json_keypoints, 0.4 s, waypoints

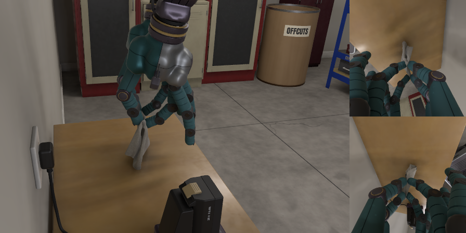R 755 211 997, 4 28 -96, -72 -65 -22, 0, tips 0 -17 233, 37 129 230, 0 11 236, -37 129 230. L 708 280 1000, 29 -6 -96, 86 45 23, 1, tips 0 14 233, 37 -128 230, 0 -15 235, -37 -128 230. Camera 271 975 1389, 41 -81 -42, -88 -46 4
{"right": {"points": [750.9, 177.3, 1112.5, 762.7, 217.6, 999.6, 748.2, 204.6, 995.2], "thumb": [0.0, -17.0, 233.3], "index": [36.8, 128.7, 229.9], "middle": [0.0, 10.7, 235.6], "ring": [-36.8, 128.7, 229.9]}, "left": {"points": [673.8, 288.2, 1114.9, 717.2, 285.1, 1002.6, 699.4, 275.8, 997.9], "thumb": [0.0, 14.0, 233.2], "index": [36.8, -128.1, 230.2], "middle": [0.0, -14.9, 235.2], "ring": [-36.8, -128.2, 230.1]}}

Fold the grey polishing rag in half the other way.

{"right": {"points": [750.4, 177.6, 1111.8, 762.4, 217.5, 998.8, 747.9, 204.5, 994.5], "thumb": [0.0, -9.0, 230.3], "index": [36.9, 128.8, 229.8], "middle": [0.0, -0.3, 231.5], "ring": [-36.9, 128.8, 229.8]}, "left": {"points": [673.9, 288.2, 1115.2, 716.2, 284.4, 1002.6, 698.9, 275.6, 998.1], "thumb": [0.0, 5.0, 229.9], "index": [36.9, -128.3, 230.1], "middle": [0.0, -4.9, 231.2], "ring": [-36.9, -128.4, 230.0]}}
